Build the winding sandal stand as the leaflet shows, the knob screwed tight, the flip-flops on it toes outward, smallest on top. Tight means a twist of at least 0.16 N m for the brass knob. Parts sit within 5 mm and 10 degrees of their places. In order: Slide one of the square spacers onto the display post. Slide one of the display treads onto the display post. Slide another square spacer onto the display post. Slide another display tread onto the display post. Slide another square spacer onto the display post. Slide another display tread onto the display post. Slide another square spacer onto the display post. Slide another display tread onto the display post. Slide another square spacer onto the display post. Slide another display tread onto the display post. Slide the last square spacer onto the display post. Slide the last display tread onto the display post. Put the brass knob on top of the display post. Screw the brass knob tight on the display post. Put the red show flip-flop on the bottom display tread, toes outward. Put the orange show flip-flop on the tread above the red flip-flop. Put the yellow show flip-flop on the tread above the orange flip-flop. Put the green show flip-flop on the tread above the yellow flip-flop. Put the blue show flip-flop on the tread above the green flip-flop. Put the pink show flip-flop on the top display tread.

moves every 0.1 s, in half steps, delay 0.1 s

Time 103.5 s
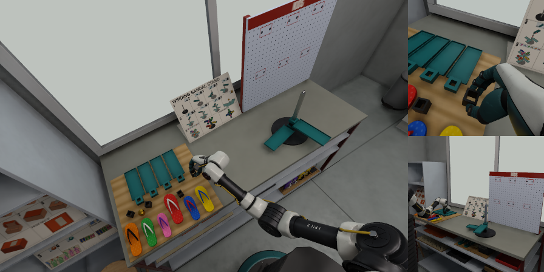C552 R457731370460589477450500586023t515527624i524565625m506565625r490543556l478542551e542704301

R540478516500512500500
R566466528500518500500
R584456537500522500500
R594450543500524500500
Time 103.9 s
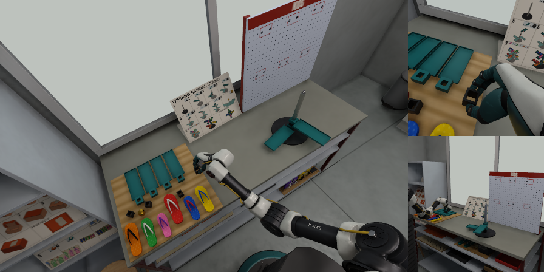C552 R468726375458589481458499591023t515527624i524565625m506565625r490543556l478542551e549708303

R600448543500528498500
R602446545500528498500
R603446547500528500500
R603446549500528500500
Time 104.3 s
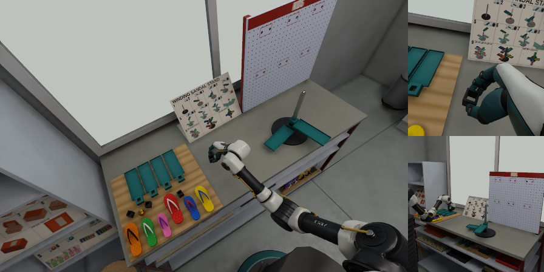C552 R486717384456589489475500597023t515527624i524565625m506565625r490543556l478542551e557710308

R601446549500528498500
R601446547500526498500
R600450545500526500500
R600450545500528500500
